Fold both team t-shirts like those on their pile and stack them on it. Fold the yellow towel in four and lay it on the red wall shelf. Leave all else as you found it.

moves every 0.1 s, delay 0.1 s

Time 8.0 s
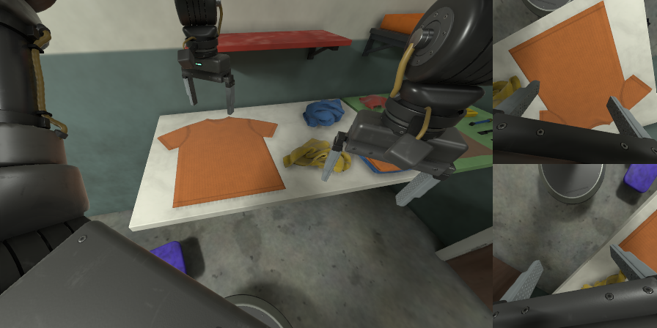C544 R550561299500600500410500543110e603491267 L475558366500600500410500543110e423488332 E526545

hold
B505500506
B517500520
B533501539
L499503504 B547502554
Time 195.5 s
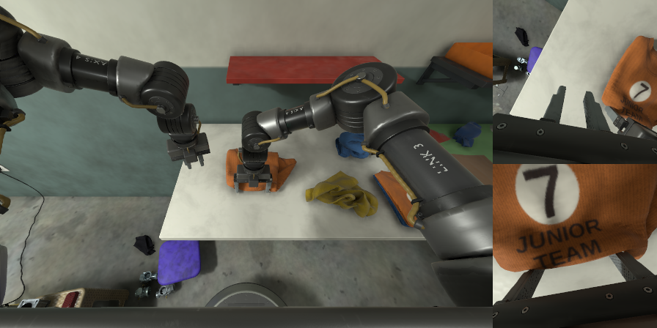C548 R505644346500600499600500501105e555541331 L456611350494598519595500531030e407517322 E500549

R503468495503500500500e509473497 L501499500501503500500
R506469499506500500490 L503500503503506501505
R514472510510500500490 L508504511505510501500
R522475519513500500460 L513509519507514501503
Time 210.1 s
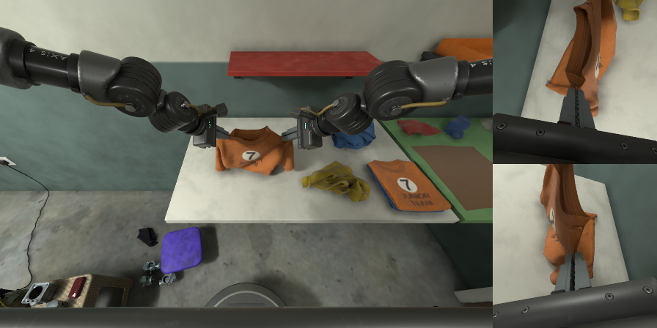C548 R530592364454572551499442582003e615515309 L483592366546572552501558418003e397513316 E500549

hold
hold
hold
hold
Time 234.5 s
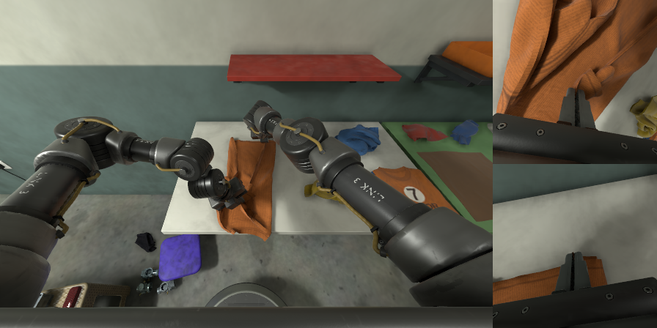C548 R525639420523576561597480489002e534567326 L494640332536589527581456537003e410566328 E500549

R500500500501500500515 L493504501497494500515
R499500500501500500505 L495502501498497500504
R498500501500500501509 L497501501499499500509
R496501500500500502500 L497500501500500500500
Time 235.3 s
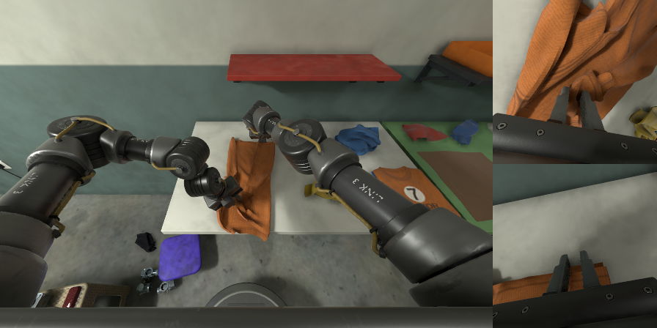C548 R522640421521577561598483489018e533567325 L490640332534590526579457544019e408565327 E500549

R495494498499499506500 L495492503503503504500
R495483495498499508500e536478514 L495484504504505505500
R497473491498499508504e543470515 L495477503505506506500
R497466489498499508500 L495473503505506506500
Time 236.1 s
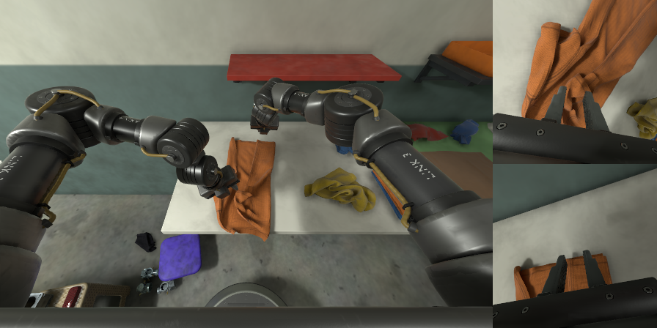C548 R519624415506581558600499491027e554551332 L486626335527590533587462531028e410550329 E500549

L500497500
hold
L500498501
hold
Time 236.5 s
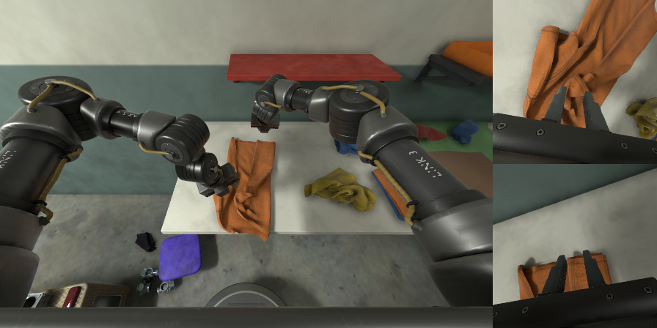C548 R519623415505581558600500491027e556549332 L486625335527591533588463531028e412545329 E500549

hold
hold
R505499494500499500500 L493498508502502502500
R510498486499498500500 L485496517503504503500
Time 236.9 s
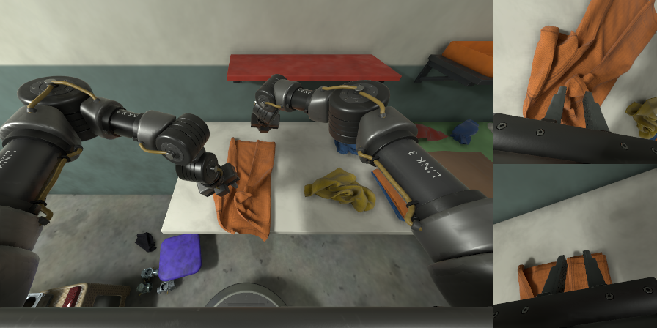C548 R519623415505581558600500491027e556549332 L486624335527591533588463531028e411545329 E500549

R515497476498497500500 L477493529505505505500
R516497468497496500500 L474492537506506507500
R515497463496495500500 L474493545508507508500
R512497460496495500500 L478495549508508508500
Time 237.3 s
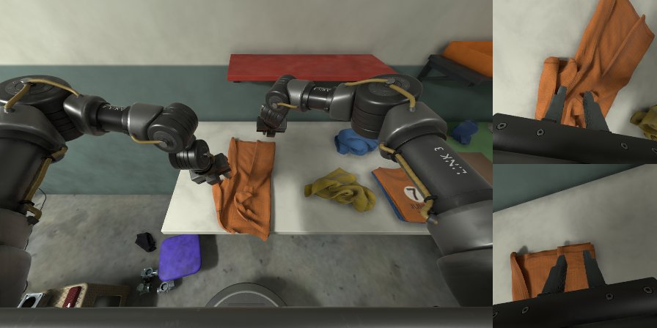C548 R525622405503583556600500495027e568546332 L477622347522590537592468521028e404544327 E500549

R508497456496494501500 L484497552508507508500
R503497453495494501500 L491498553507506508500e506497502
R497497450495494501500 L498500555507505508500
R493498449495493501500 L503502557506504508500
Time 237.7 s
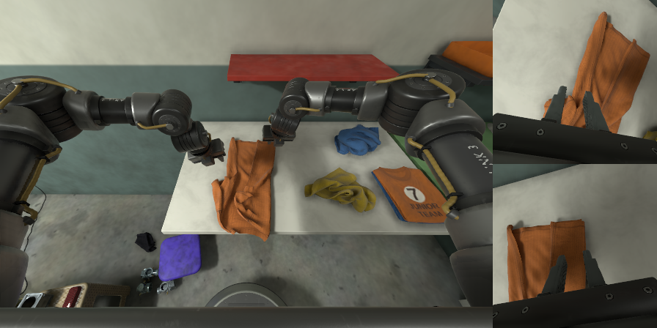C548 R527621388498586552600501503027e581543330 L472621367517588544597477510028e402544326 E500549

R491498449495493502500 L505505556506504507500
R490498451494493502500 L506505553506504507500
R487499451495493502500e500491499 L506506551506503507500
R482501450495492501500e491483500 L507507550506502507500
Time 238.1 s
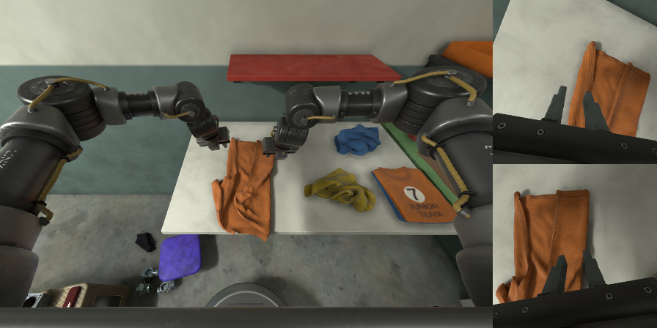C548 R524620368491588546599504512027e587541329 L473623389510586549599486503028e411545329 E500549

R476502452496492500500e481482502 L509509550505501507500
R470503455496491499500e472489504 L511509550504501506500
R464505461497492499500e463494505 L512510547504500505500
R461506466497492499500e459490504 L511511542503500505500
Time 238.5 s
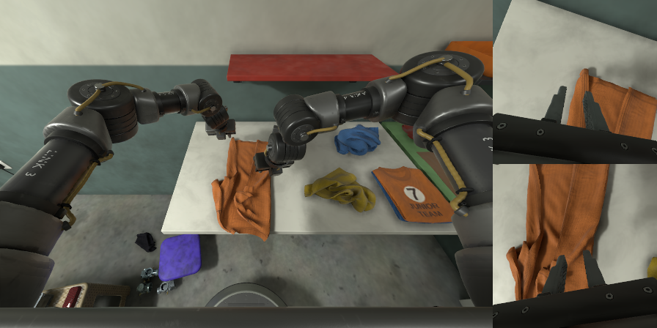C548 R514620351486590541597504523027e581535330 L476626408504584553600495501028e428548332 E500549

R467506474498494500500e463490502 L509508531503500504500
R476504481498495500500e475495501 L507504521503500503500
R488502490e487499500 L504502510
hold
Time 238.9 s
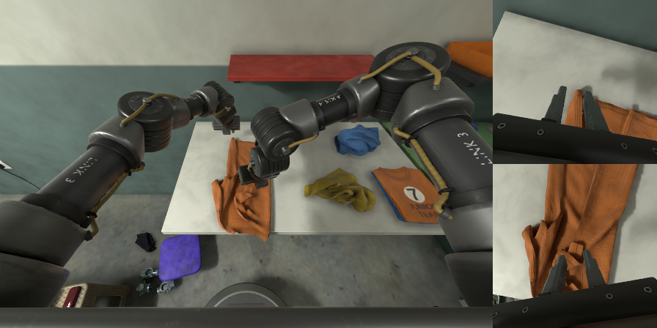C548 R503623342484591538595505529027e567533330 L479629419500583556600500500028e446554331 E500549

hold
R500500500
hold
R500503499499502499500
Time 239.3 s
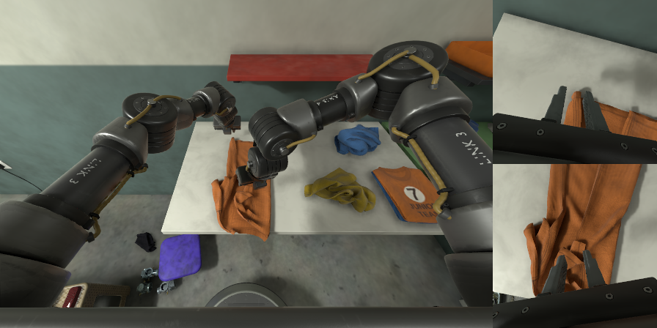C548 R502623341483591537595505530027e566533330 L479629420500583556600500501028e448555331 E500549

R500507499496504498500
R500513498493508497500
R501517497491511496500
R502520496489514495500
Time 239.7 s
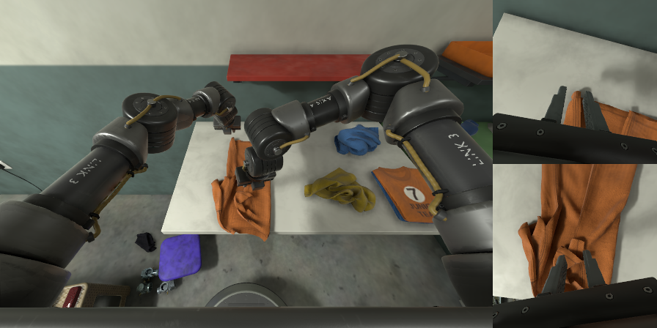C548 R502626340489594532597504523027e564534331 L479629420500582557600500501028e448555331 E500549

R503520496489514495500
R502522497491511496500
R502526498495506498500
R501526499
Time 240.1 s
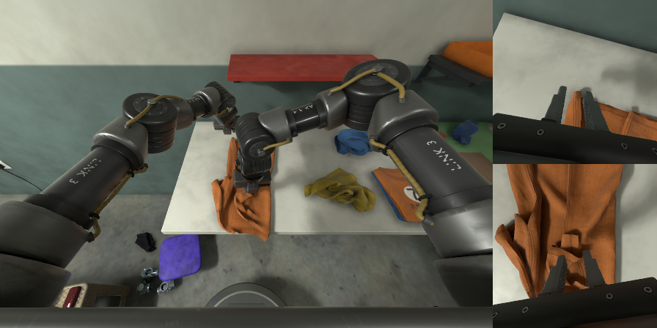C548 R503634339499598521600500507027e558540331 L479629420500582557600500501028e448555331 E500549

R501521499
R499513499500500500495
R497506500
R496501500500500500489
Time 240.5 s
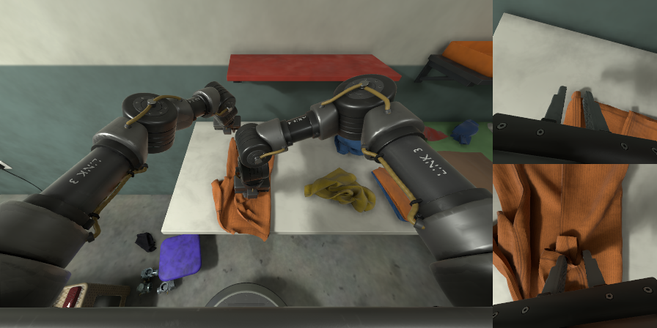C548 R503642339499598520600500506024e557546332 L479629420500582557600500501028e448555331 E500549

R496499500
R496499500500500500495
R496499500
R496499499500500500496
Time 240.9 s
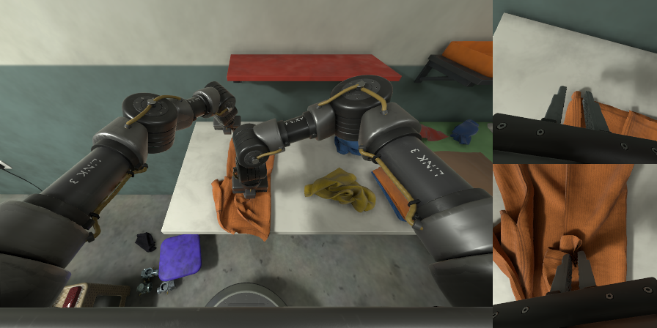C548 R501642339499598520600500506011e556547332 L479629420500582557600500501028e448555331 E500549

R496499499
R496500499500500500495
hold
R498501499
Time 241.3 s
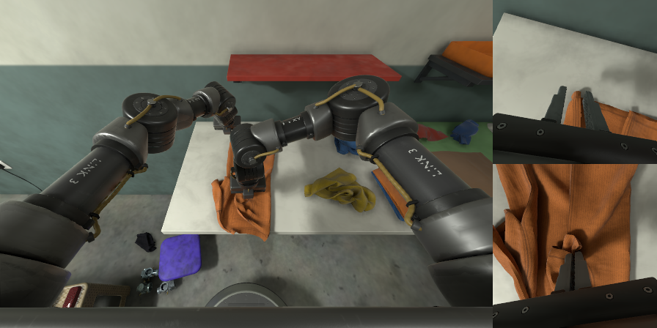C548 R500642339499598520600500506003e554547331 L479629420500582557600500501028e448555331 E500549

hold
R500497500501500500500
R501490500502501500500
R502481499503501500500e501480499
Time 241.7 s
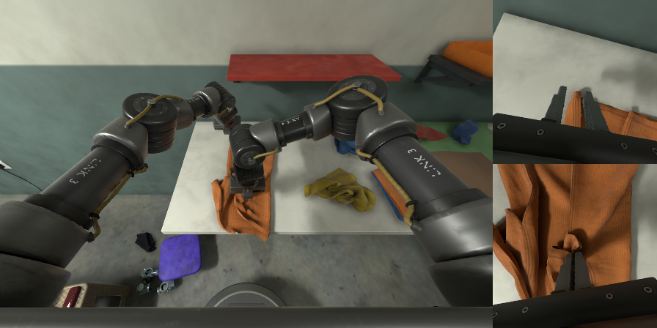C548 R500641339499598520600500505003e554547331 L479629420500582557600500501028e448555331 E500549

R504474498504502500500e498468497
R507471497505502500500e500463496
R510471497505503500500e504468496
R513472497505503500500e505470495
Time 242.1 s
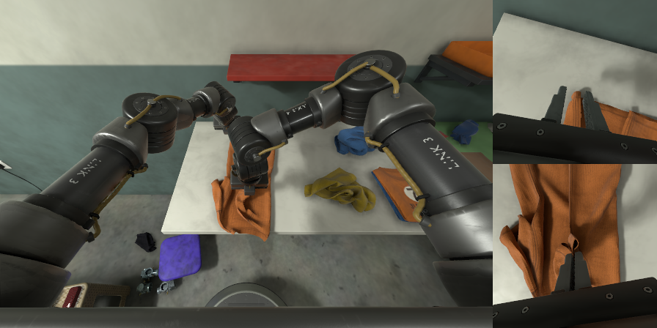C548 R502631338499597526600500503003e553536331 L479629420500582557600500501028e448555331 E500549

R514473496505504500500e503466493
R516474495505504500500e502465491 L501500500
R519476493504504499500
R522478493504504499500e509473492
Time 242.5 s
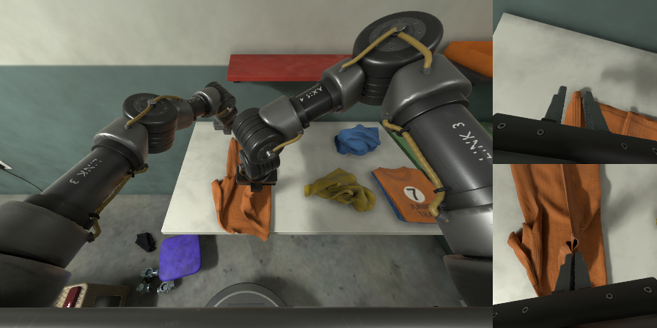C548 R507621336500594533600500498003e555524328 L479629420500582557600500501028e448555331 E500549

R523480493504505500500e507470490
R524481492504505500500e506469488
R527482491504504499500e510473489
R528484491504503499500
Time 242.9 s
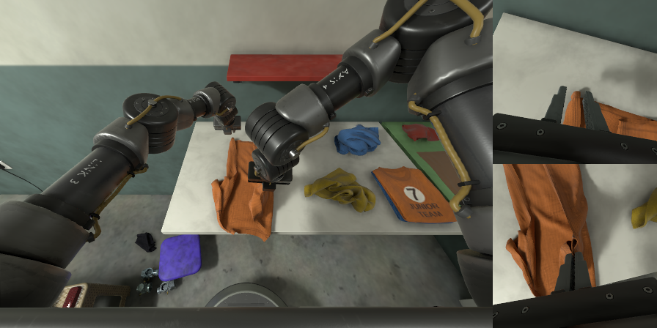C548 R516613333503592538600500492003e558512324 L479629420500582557600500501028e448555331 E500549

R529486492504502499500
R525490493503502500500
R520494494502501499500
R512497496501501499500
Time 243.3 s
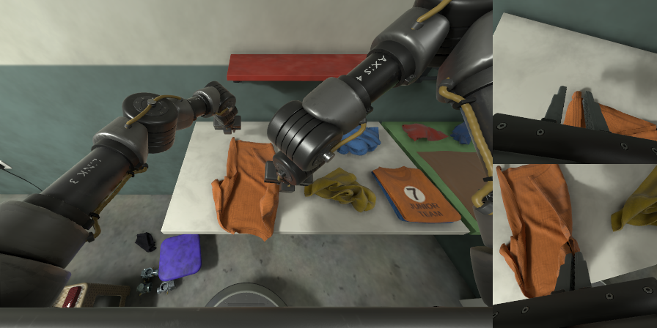C548 R527608330504591542599501489003e563506321 L479629420500582557600500501028e448555331 E500549

hold
R501499500
hold
hold
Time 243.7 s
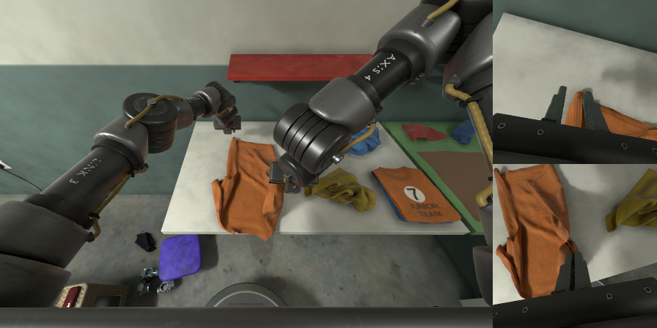C548 R529607330505590543599500489003e565505321 L480629420500582557600500501028e448555331 E500549

hold
hold
L507500495
L515501489499501500500
L527501482499502500500
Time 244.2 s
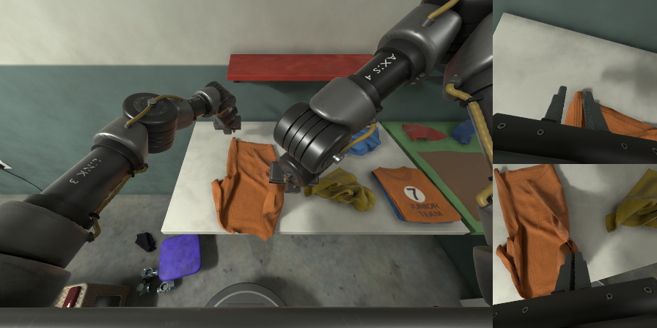C548 R529607330505590543599500489003e565505321 L480629420500582557600500501028e448555331 E500549

L533501478499503500500
L537501477499503500500
L537502477499503500500
L537502477499503500500
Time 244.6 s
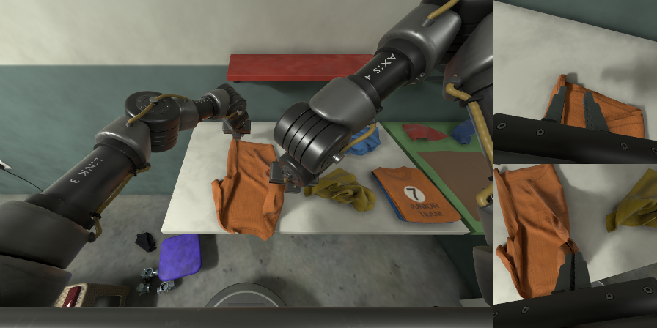C548 R529607330505590543599500489003e565505321 L492630412501583555600500497028e451554330 E500549

L535503478499503500500
L529502482
L521501487499502500500
L510500494
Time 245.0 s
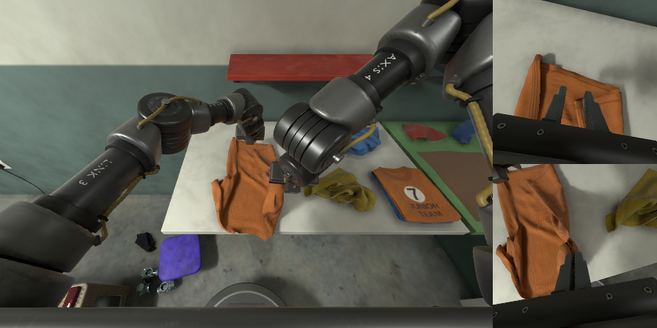C548 R529607330505590543599500489003e565505321 L504631404503584555600500494028e457554329 E500549

hold
hold
hold
L502512497
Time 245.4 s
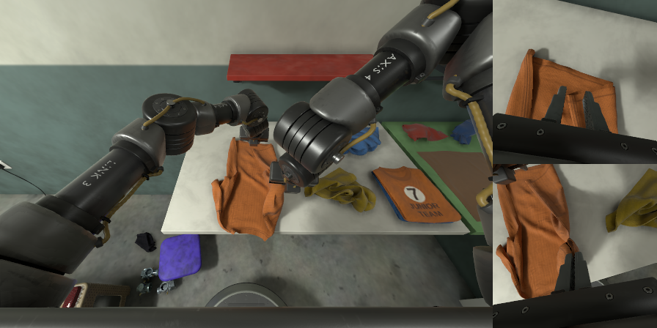C548 R529607330505590543599500489003e565505321 L508631402504584554600500493028e459554328 E500549

L504524495500500500503
L506531495
L506527498500500500493
L505518498
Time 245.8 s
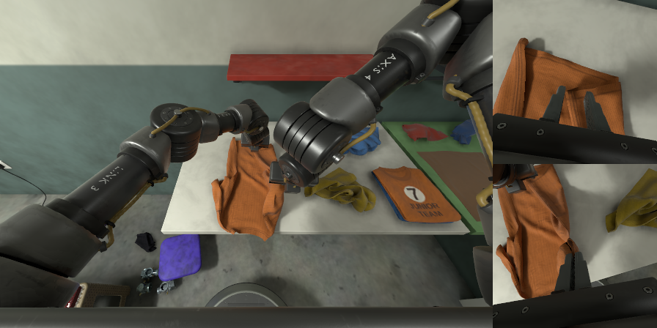C548 R529607330505590543599500489003e565505321 L509639401504584554600500493031e461559328 E500549

L504507499500500500488
L502499500
L502500499500500500495
L502500500
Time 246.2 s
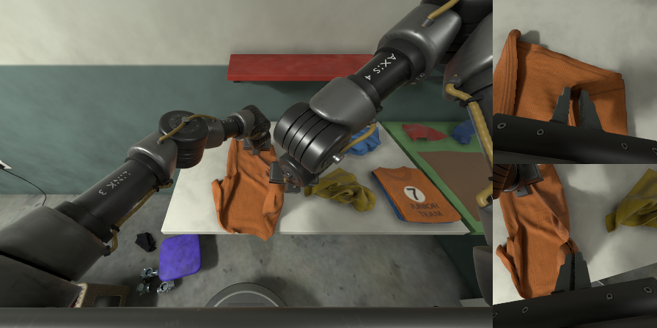C548 R529607330505590543599500489003e565505321 L511642401504584554600500493011e464562326 E500549

L503500501500500500497
L503500501
L503501500500500500495
L502501500
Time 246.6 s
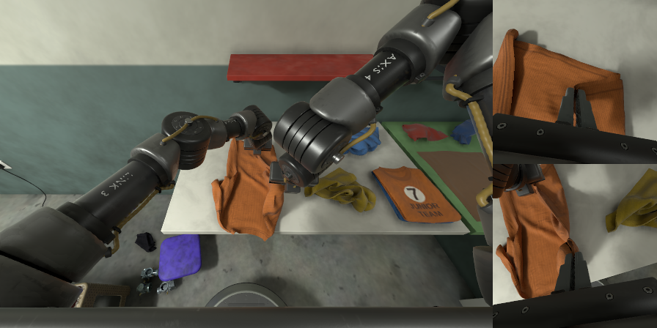C548 R529607330505590543599500489003e565505321 L512643401504584554600500493003e465563326 E500549

L502500500
hold
R500500500 L501499500
R501500502 L502497502501502498500
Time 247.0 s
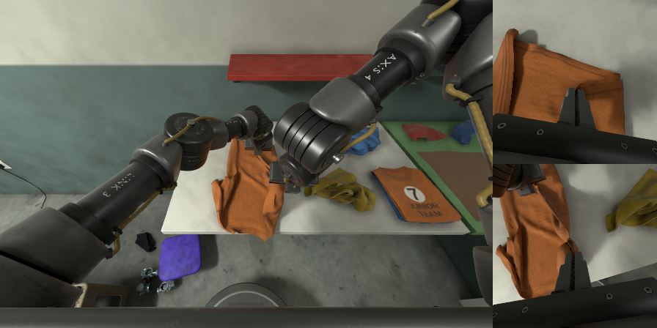C548 R529607330505590543599500489003e565505321 L513643401504584554600500493003e467563325 E500549

R501501505 L504493505501505497500
R501501508500501500500 L506488508502509495500
R501502510500502500500 L509486510502511494500
R501503511 L510486510502512492500
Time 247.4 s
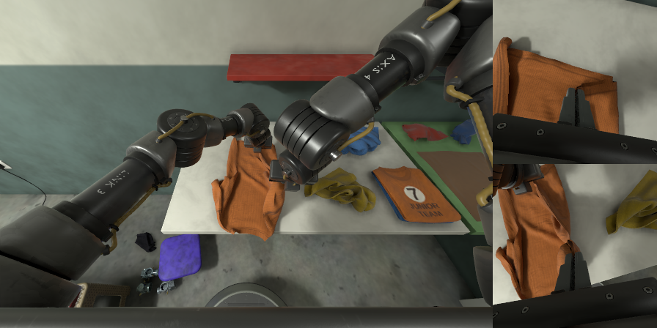C548 R529608332505590543599500488003e566506321 L514640403512583554599496485003e463562326 E500549

R501504511501502500500 L511488509502513492500
R501504511501502501500 L511490509503513492500
R501504511500503501500 L513492508503512492500
R500506510499504502500 L515493509503511492500
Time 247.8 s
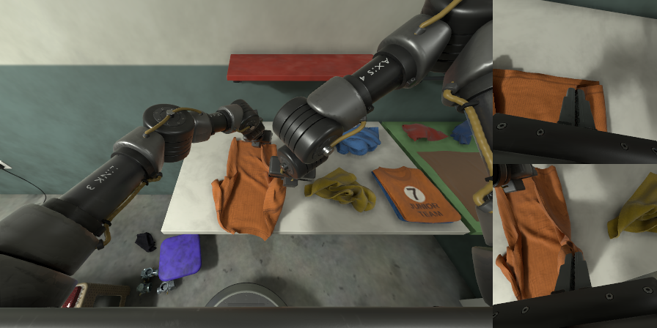C548 R530609336506590543599500485003e568508322 L519635406529579554594487468003e456560329 E500549

R499507509498505503500 L520493508504511491500
R497508508498505503500 L521494508504511491500
R495508508498505504500 L518495508504511491500
R490510506498506505500 L511497506503509493500
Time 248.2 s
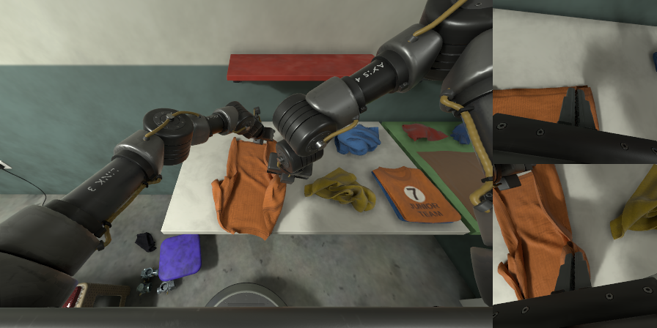C548 R529612340506591540598503479003e571511324 L526633410545573552586478455003e455562329 E500549

R485512505498508507500 L505500504502506495500
R479513503498507507500e492512506 L501502502501503498500
R475512503498507507500e489512506 L500503501501502499500
R474512502498506507500e488512505 L499503500
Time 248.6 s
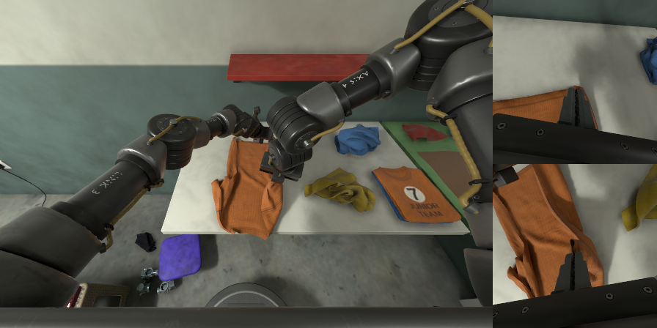C548 R523617342502593537595510470003e570516326 L528633411553569549581475448003e456566328 E500549

R474513502497506507500 L498504501500501500500
R476516502497506507500 L497505501500501500500
R476519502497506507500 L498506501
R479522501498505507500 L497507500
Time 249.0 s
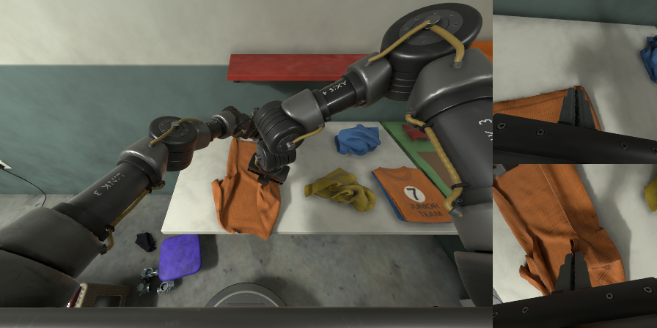C548 R513622343496594534591518462003e566522328 L527635412554568549581475446003e456567328 E500549

R481524501498505507500 L498506500
R485527500498505506500 L497507501
R487527499498504505500 L498507501
R491522499498503504500 L498507500
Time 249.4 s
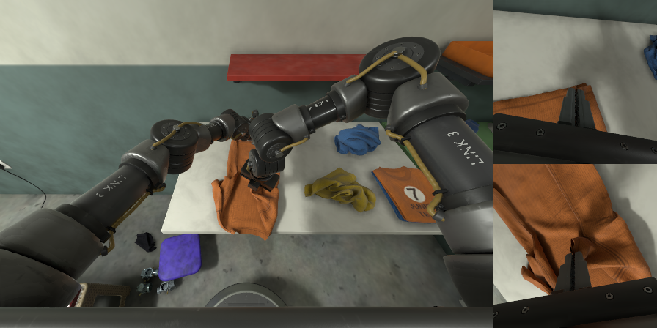C548 R506632343490595531586524455003e563532330 L526637412554568549581475446003e457569327 E500549

R494515500499502503500 L499505500
R497508500 L498503500
hold
hold
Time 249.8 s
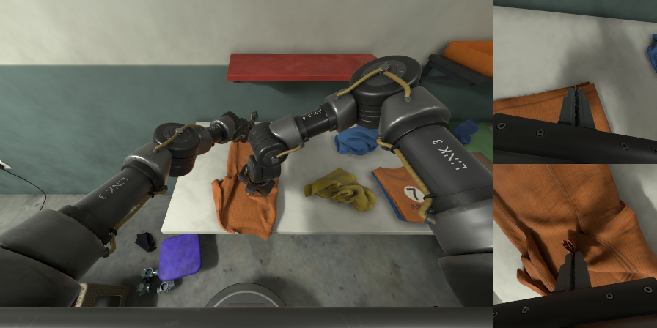C548 R504638343488595530584526453003e562539331 L526639412554568549581475446003e457570327 E500549

hold
R498500500500500500514 L500499500500500500515
R496501500500500500510 L499499500500500500510
R494501499 L496499500
R494501498500500500503 L493500501500500500507
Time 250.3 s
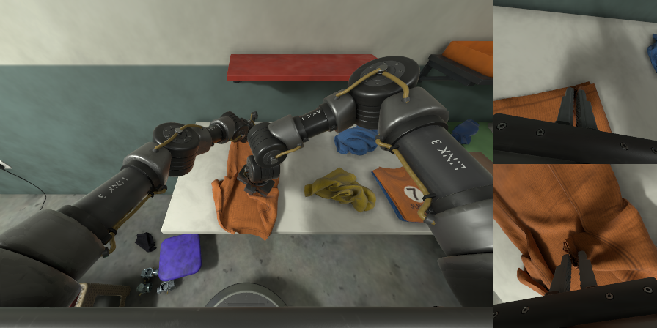C548 R503638343488595530584526453017e562539331 L526639412554568549581475446013e457570327 E500549

R495500498e494498500 L491500502500499501500
R496498497500498500511e493494499 L491497502499498501510
R497489495501495499500e495487498 L490487501498494503500
R496479492501493498500 L489475501497490505503
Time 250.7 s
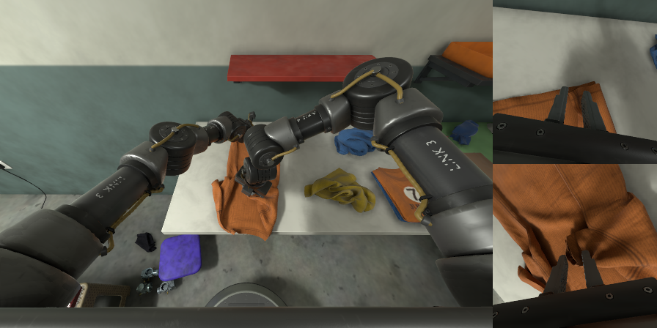C548 R501639342488595530585526453024e559539331 L523639413553569550581475447023e455570327 E500549

R496470491501492498500 L487467501497488506500
R498469489501491497504 L484468501497487506500
R500474488501489496500 L477477503497487506500e498473504
R501481487501487494500 L471486506497487507500
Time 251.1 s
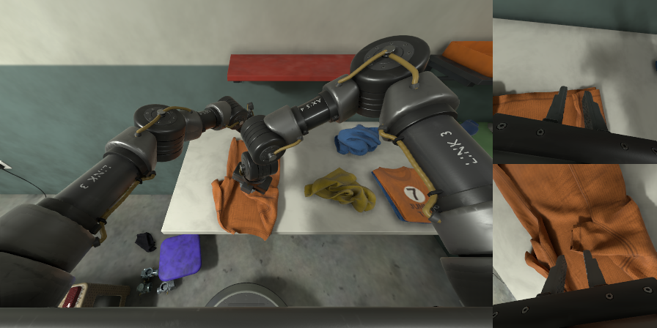C548 R500629339487594530590524463028e559530330 L518629413540574554590479461026e451559330 E500549

R503487485501486493500 L463493508496487508500
R504490483501485493500 L459495508496487508505
R505493483501485493500 L456497508497488508500
R504495483500484493500 L455499508498488508500
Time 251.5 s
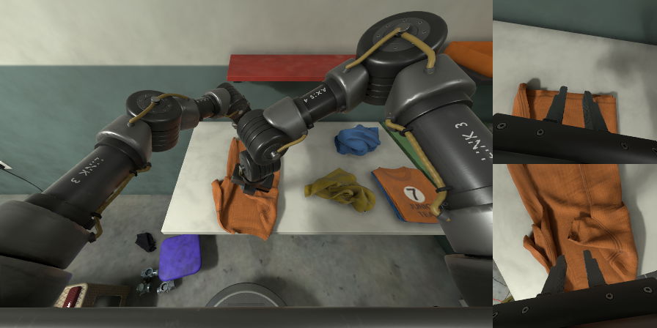C548 R501623333490595530597517480028e556523328 L505625416524580556597487478026e451553330 E500549

R503498483499484493500 L455505507498488508497
R502499484498484494500 L457508507499488507500
R502501486498487495500 L465509506499490506500
R502501490498490497500 L476507504500492504500
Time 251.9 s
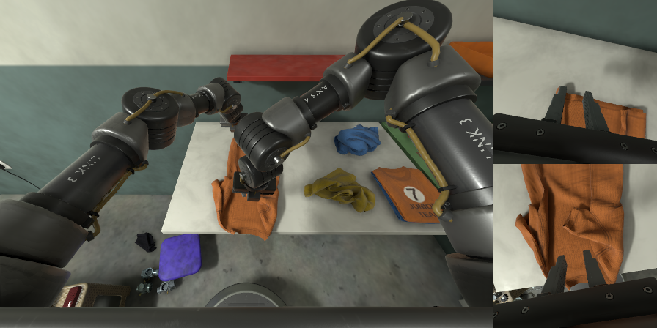C548 R502621327492596527600508502028e554521327 L487626419506582556600496494028e449552331 E500549

L489504502
hold
hold
hold
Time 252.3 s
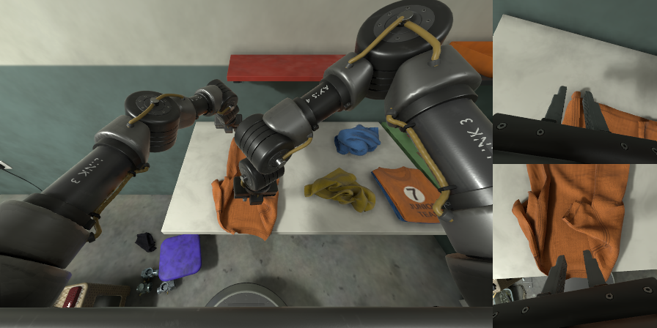C548 R503622324492597525599505510028e554520327 L481628420500583556600500501028e449554331 E500549

R503504501499500499500
R508509503498500498503
R513514505497500498500
R516517505496500498500e513511504 L500500500
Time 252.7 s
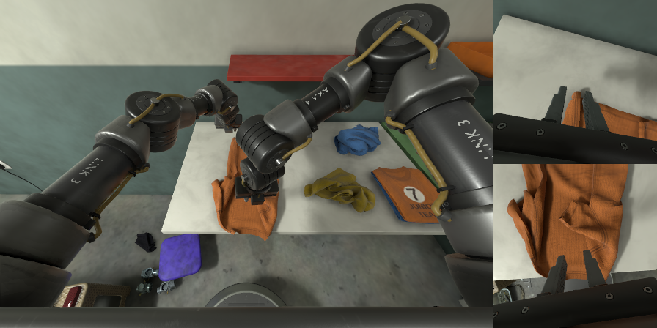C548 R504624325494597523599504510031e555522327 L481628420500582557600500501028e450554331 E500549

R516519505495500497495
R514520504495500497500
R509521503496500497500
R506524501497500498500
